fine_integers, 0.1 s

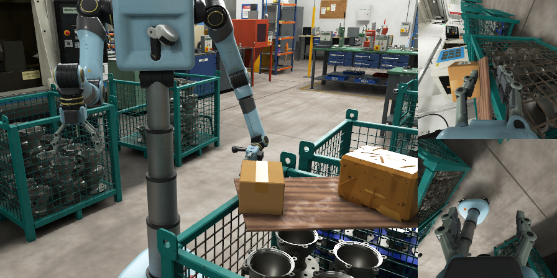R 515 -241 1100, 0 0 -100, 0 -100 0, 104. L 152 354 855, 81 -51 -29, -26 14 -96, 40. Camera 1625 11 1489, -94 12 -31, 13 99 0
51509,-24112,109974,31414,-2,13,10399,15236,35449,85529,-10635,18668,-14015,4010

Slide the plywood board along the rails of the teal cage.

51563,-24085,109941,31413,-1,-4,10400,16926,37153,84097,-10912,17772,-13702,4008
